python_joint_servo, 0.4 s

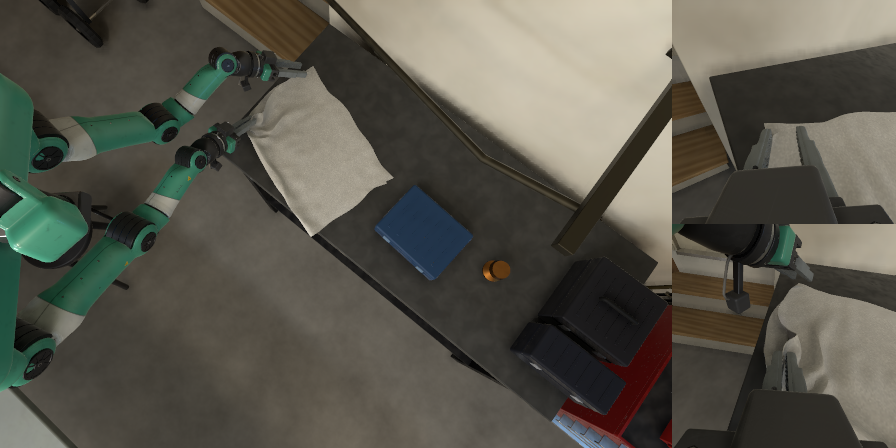R joints -62 53 28 -21 -25 24, 360 389 48, 52 66 -54, 78 -62 0, 4. L joints 43 34 66 30 -53 -23, 514 544 50, 80 20 -56, 37 -91 20, 29. Torso joints 258. Base. Camera 587 -144 1139, 0 19 -98, 100 -6 -1
right.servo_j([-1.074, 0.921, 0.481, -0.360, -0.433, 0.422])
right.gripper.move(0.004)
left.servo_j([0.748, 0.598, 1.157, 0.527, -0.916, -0.396])
left.gripper.move(0.029)
torso.move(0.258)
base.move(0.000, 0.000, 0.000)

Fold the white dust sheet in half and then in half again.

right.servo_j([-1.075, 0.921, 0.483, -0.359, -0.434, 0.420])
right.gripper.move(0.000)
left.servo_j([0.703, 0.671, 1.050, 0.439, -0.908, -0.555])
left.gripper.move(0.033)
